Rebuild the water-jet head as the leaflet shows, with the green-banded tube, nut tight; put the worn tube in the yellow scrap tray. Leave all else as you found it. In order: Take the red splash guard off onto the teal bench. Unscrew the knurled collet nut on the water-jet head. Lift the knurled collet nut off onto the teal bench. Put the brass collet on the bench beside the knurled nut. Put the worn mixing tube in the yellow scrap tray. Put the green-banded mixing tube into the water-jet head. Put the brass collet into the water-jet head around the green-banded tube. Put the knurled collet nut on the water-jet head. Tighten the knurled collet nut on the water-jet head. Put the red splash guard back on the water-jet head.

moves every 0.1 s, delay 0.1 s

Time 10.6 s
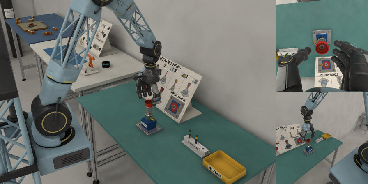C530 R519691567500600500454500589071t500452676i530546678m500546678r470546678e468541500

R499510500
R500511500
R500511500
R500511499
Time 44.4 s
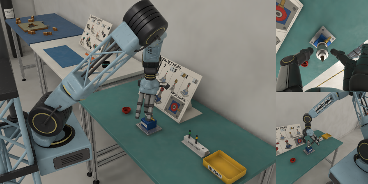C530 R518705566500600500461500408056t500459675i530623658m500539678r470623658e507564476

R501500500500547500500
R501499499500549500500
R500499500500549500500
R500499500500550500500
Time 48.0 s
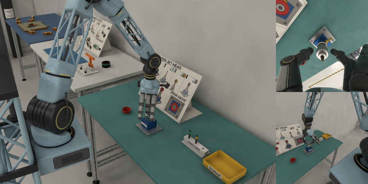C530 R519705567500600500482500402056t500459675i530624657m500539678r470625657e454547529

hold
R499500500500500500500
R500500500t500501500
Rt500504500m500496500
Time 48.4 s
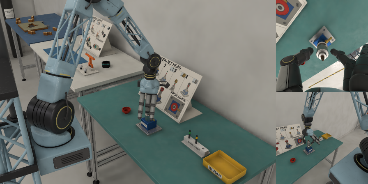C530 R518705567500600500481500402056t500459675i530624657m500539678r470625657e454547530

hold
Rt500504500m500496500
Rt500504500m500496500
Rt500504500m500496500
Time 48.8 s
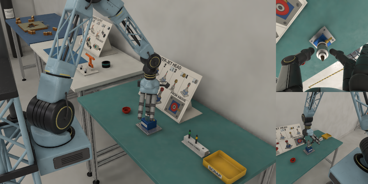C530 R519705567500600500482500402047t500464676i530624657m500534678r470625657e454547530

Rt500504500m500496500
Rt500504500m500496500
Rt500504500m500496500
Rt500504500m500496500
Rt500504500m500501500
Rt500504500
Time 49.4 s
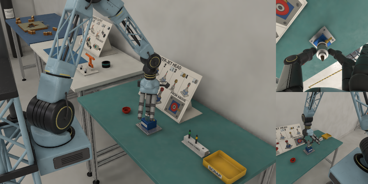C530 R519705567500600500482500402035t500472676i530624657m500530678r470625657e454547530

Rt500501500
Rt500507498i500499501m500487497r500498502
Rt500517494i500496504m500471490r500495505
Rt500526489i500492507m500460482r500493506
Ri500491507r500492506
Rt500526489i500492506m500461482r500492506
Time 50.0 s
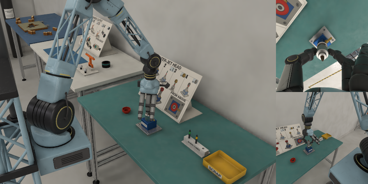C530 R519705567500600500482500402030t500473675i530619662m500527677r470619662e454547530

R500499500500495500500i500492506r500492506
R500499500500489500500i500492505r500492505
R500499500500480500500i500492505r500492505
R500499500500472500500r500492505
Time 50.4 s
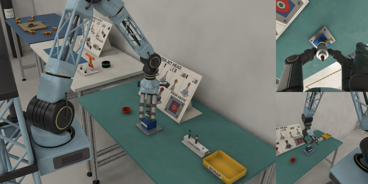C530 R519705567500600500492500400030t500474675i530608670m500527677r470608670e455547529

R500499500501467500500i500494503r500492504
R500499500501465500500
R501499499501464500500i500494503r500496502
R501499500500464500500i500495503r500495502
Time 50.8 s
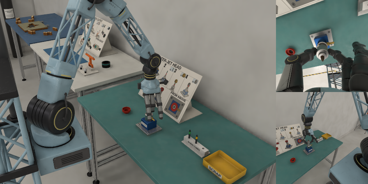C530 R518705567500600500533500406030t500474675i530602673m500527677r470600674e458546525

R500499500500464500500
R500499499500464500500
R501499499501464500500
R501499499501465501500
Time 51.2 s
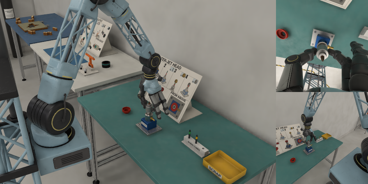C530 R518705567500600500576499436030t500473675i530597676m500527677r470595676e461546521

R501498499500465501500
R501499500500464500500
R501498500500464500500
R501498500500464500500
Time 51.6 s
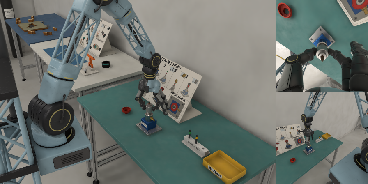C530 R518705567500600500599500489030t500473675i530597676m500526677r470595676e466545516

R501498500500464501500
R502498500501464501500
R502498500501464500500e512501486
R501498500500464500500
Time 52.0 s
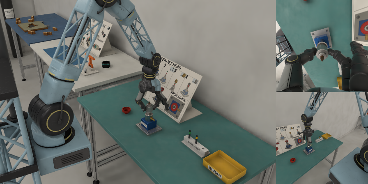C530 R518705566500600500591500541030t500473675i530597676m500526677r470595676e470546511

R501498500500464500500
R501498501500464500500
R501498501500465500500
R502498501500465501500
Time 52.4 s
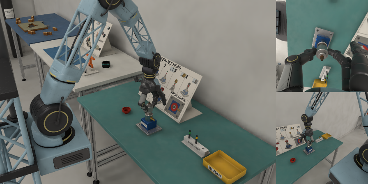C530 R518705566500600500564500577030t500473675i530597676m500526677r470595676e473546508

R502498501500464501500
R501498501500464500500
R501497501500464500500
R501497501500464500500
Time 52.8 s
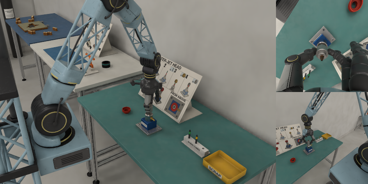C530 R519705566500600500510500600030t500473675i530597676m500526677r470595676e479547503

R501497501500466500500
R501497501500470500500
R501497502500477500500
R501497502500485500500
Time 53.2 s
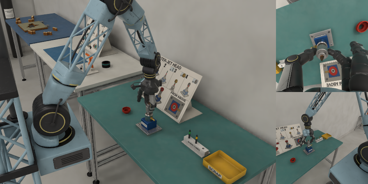C530 R519705566500600499468500595030t500473675i530597676m500526677r470595676e482548500

R501497502500492500500
hold
hold
R501497502501495500500
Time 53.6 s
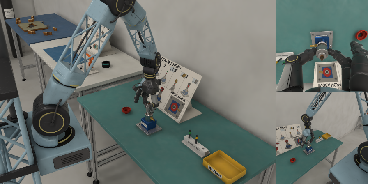C530 R519705566499600499454500589030t500473675i530597676m500526677r470595676e483549499

R501497501501488500500
R501497501500479500500
R501497501500472500500
R501497501500467500500e512505487
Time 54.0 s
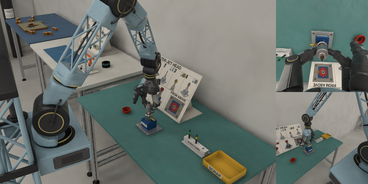C530 R519705566499600500435500576030t500473675i530597676m500526677r470595676e486550496

R501497501500465499500
R501497501500465499500
R500497501500465500500
R500497501500465500500
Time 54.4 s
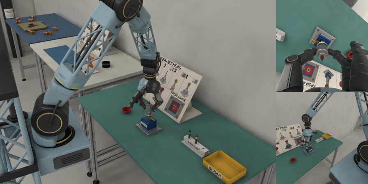C530 R519704566500600499406500535030t500473675i530597676m500526677r470595676e491552491

R500497501500464500500
R499497501500464500500
R499497501500465500500
R499497501501465500500
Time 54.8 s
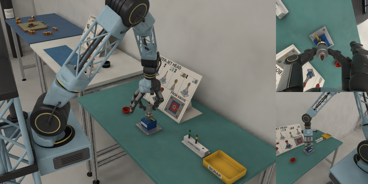C530 R519704566500600499401500484030t500473675i530597676m500526677r470595676e496555486

R499497501501464500500
R499497500500464500500
R499497500500465500500e516512485
R499497500500465500500
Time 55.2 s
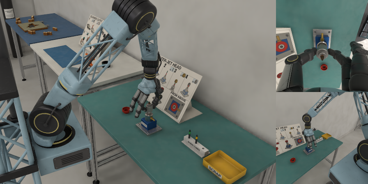C530 R519704567500600500423500437030t500473675i530597676m500526677r470595676e503560480

R499497500500465500500
R499497500500467500500
R499497500501471500500
R499497500501479500500
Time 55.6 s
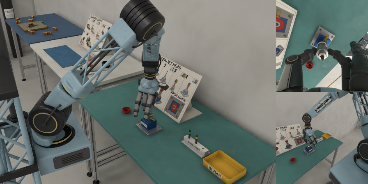C530 R519704567500600499462500408030t500473675i530597676m500526677r470595676e509565475

R499497500500487500500
R499497500500494500500
R499497500500498500500
hold
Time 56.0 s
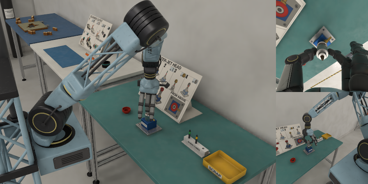C530 R519704567500600500478500402030t500473675i530597676m500526677r470595676e510567473

hold
R499498500t500513496m500479493
R499499500t500499500m500499500
Rm500501500
R500500500
Rt500500499
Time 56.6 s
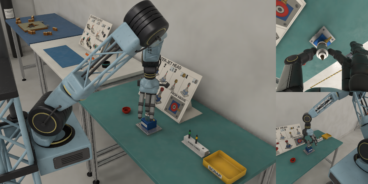C530 R518704567500600500478500402034t500471675i530597676m500529678r470595676e510567474

Rt500499500m500500499
Rt500495500i500502499m500504500r500502499
Rt500489500i500514492m500509500r500515492
Ri500516490r500517491
Rt500494500i500515490r500516490
R500500499500501500500i500513490r500515489
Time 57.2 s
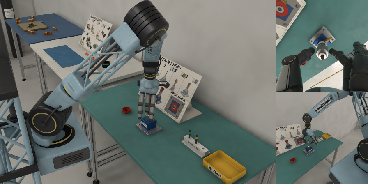C530 R518704567500600500478500402052t500462675i530610668m500537678r470609669e510567474

R500500499500508500500i500512491r500512491
R500500500500518500500t500499501r500509493
R499500501500531500500i500504496
R500499500500541500500
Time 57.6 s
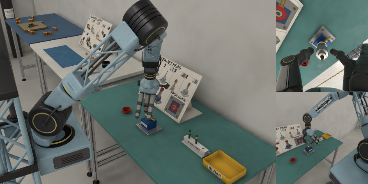C530 R518705567500600500461500408054t500460676i530623658m500538678r470623658e507564476

R500499500500547500500i500501499
R501499500500549500500
R500500500500550500500
R500500499500550500500
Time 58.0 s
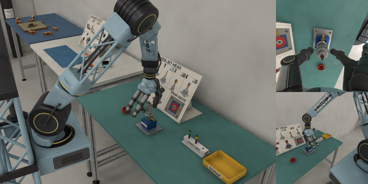C530 R519704567500600500412500453055t500460676i530625657m500538678r470624657e499557484

R500499500500550500500e482488516
R500499500500551500500
R500499500499551500500
R500499500499551500500
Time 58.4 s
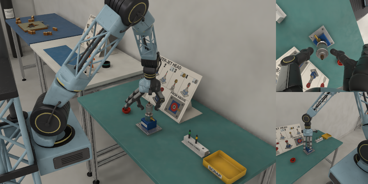C530 R519704567500600500403500526055t500460676i530624657m500538678r470624657e491552491

R500500500500552500500
R500500499500552500500
R500499500500552500500
R500499500500552500500
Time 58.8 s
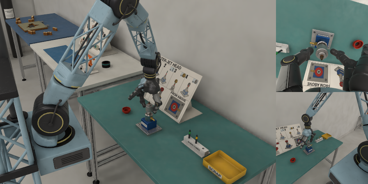C530 R519704567499600500448500585055t500460676i530624657m500538678r470624657e483549498

R500500500500552500500
R500499500500551500500
R500500500499551500500
R499500500499552500500
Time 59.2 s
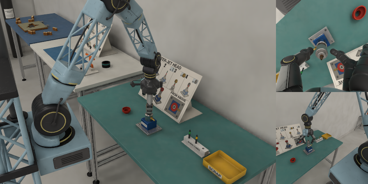C530 R519704567499600500521500598055t500460676i530624657m500538678r470624657e476547505

R499500500500551500500
R499499500500550499500
R500500499500549500500
R499500500500549500500
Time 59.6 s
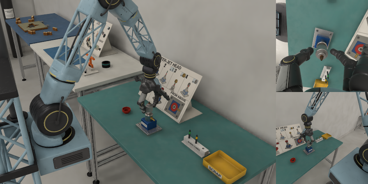C530 R519704567500600500582500557055t500460676i530624657m500538678r470624657e470545511

R500500500500550500500
R500500500499551500500e488500512
R500500500499551500500
R501501500500550500500
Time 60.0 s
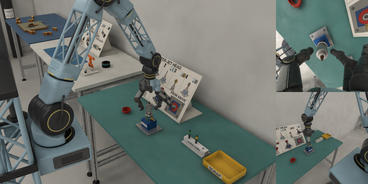C530 R518704567499600500599501487055t500460676i530624657m500538678r470624657e465546516

R500500501500550499500
R500500500500551499500
R500500500500551500500
R500500500500551500500
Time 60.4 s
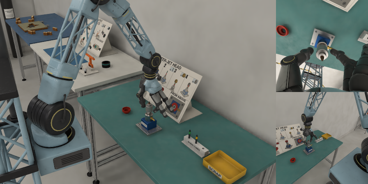C530 R519704567500600501564500423055t500460676i530624657m500538678r470624657e460546522

R500500500499549500500
R499500500499546500500
R500500500500537500500
R501499499500526500500
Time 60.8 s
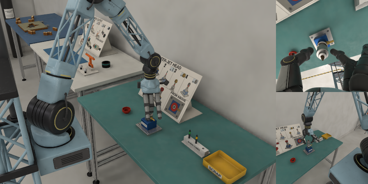C530 R518704567500600500500500400055t500460676i530624657m500538678r470624657e455547528

R501499499500514500500
R500500500500505500500
hold
hold
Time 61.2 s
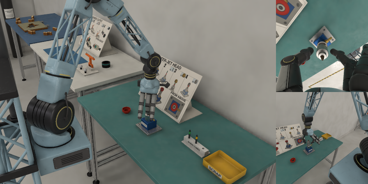C530 R519704567500600500481500402055t500460676i530624657m500538678r470624657e454547529

hold
Rt500504500m500497501
Rt500505500m500496501
Rt500505500m500495500
Rt500506500m500494500
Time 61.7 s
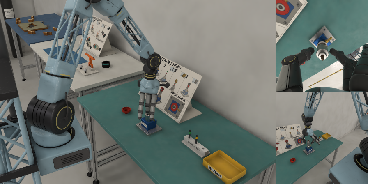C530 R519704567500600500482500402049t500463676i530624657m500535679r470624657e454547529

Rt500506500m500494500
Rt500506500m500494500
Rt500506500m500494500
Rt500506500m500499500
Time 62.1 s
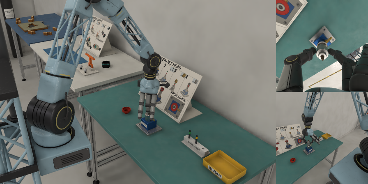C530 R518704567500600500482500402035t500470676i530624657m500529679r470624657e454547529

Rt500502500
Rt500510497i500497502m500483495r500498502
Rt500519493i500493506m500467487r500493506
Rt500527488i500492506m500457479
Ri500492506r500492506
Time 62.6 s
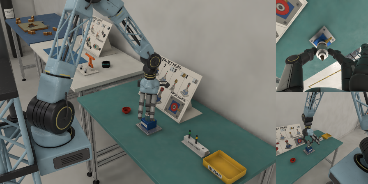C530 R518705567500600500482500402030t500473676i530618662m500526678r470619662e454547529

R500499500t500527488i500492506r500492506
Rt500527489i500492505m500458480r500492506
Ri500492505r500492505
Ri500492505r500492505
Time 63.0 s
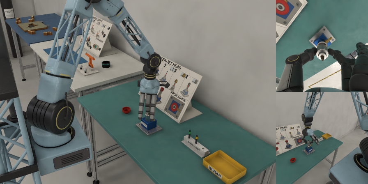C530 R518705567500600500482500402030t500473675i530610668m500527678r470611668e454547529

Ri500492505r500493504
Ri500492505r500493504
R500498499i500491504r500494503
hold
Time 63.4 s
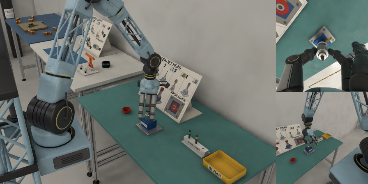C530 R518705567500600500482500402030t500473675i530600674m500527678r470602673e454547529

Ri500496502r500496502
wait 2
R500498500500495499500
R500498499500487499500
R500498499500478500500
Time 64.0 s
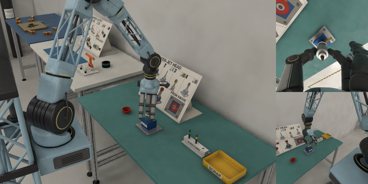C530 R518705567500600500487500401030t500473676i530595676m500527678r470597676e454547529

R500498499500471500500
R500498499500467500500
R500498499501465500500
R501498499500464500500
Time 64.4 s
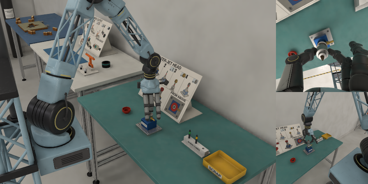C530 R518704567500600500529500404030t500473676i530595677m500526678r470597676e457546525

R501497499500463500500
R500497500500463500500
R501497500501464501500
R501498500500464501500
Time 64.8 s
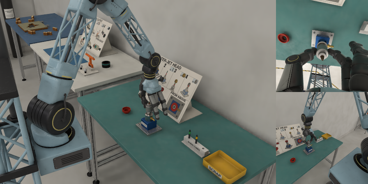C530 R518704566500600500569499428030t500473676i530595677m500526678r470597676e460546522

R501498500500464500500
R500497500501464500500
R501497500501464500500
R501497500500464500500
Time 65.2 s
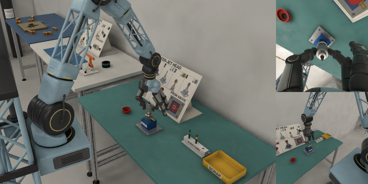C530 R518704566500600500596500472030t500473676i530595677m500526678r470597676e464545518

R501497500500464500500e511499487
R501497500500464500500
R501497500500464500500
R501497500500464500500
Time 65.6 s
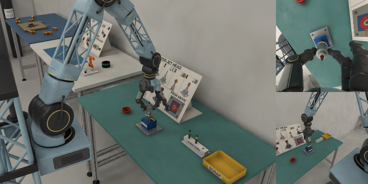C530 R519704566500600500595500531030t500473676i530595677m500526678r470597676e469545512

R501498500500464501500
R501497500501464501500
R501497500501464500500
R501497501500464500500
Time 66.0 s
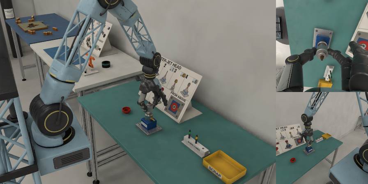C530 R519704566500600500567500574030t500473676i530595677m500526678r470597676e473546508

R501497501500464500500
R501497501500464500500
R500497501500464500500
R500497501500464500500
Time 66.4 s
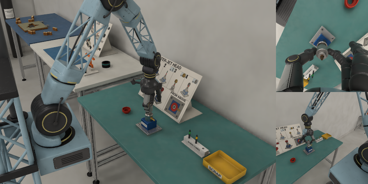C530 R519704566500600500520500598030t500473676i530595677m500526678r470597676e477547504

R500497501500465500500
R500497501500467500500
R500497501500471500500
R500497501500478500500
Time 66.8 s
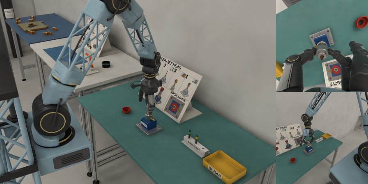C530 R519704566500600500471500596030t500473676i530595677m500526678r470597676e481548500

R500497501500486500500
R500497501500493500500
hold
hold
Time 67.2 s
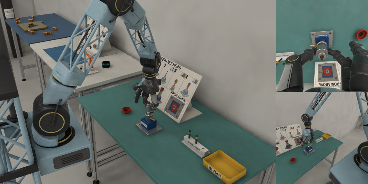C530 R519704566500600500454500589030t500473676i530595677m500526678r470597676e482548499

R500497501500495500500
R500497501500488500500
R500497501500479500500
R500497501500472500500
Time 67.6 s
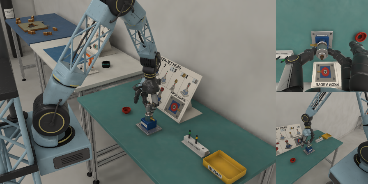C530 R519704566500600500444500583030t500473676i530595677m500526678r470597676e484549497

R500497501500467500500
R500498501500465500500e514506485
R500497501500464500500
R500497500500464500500
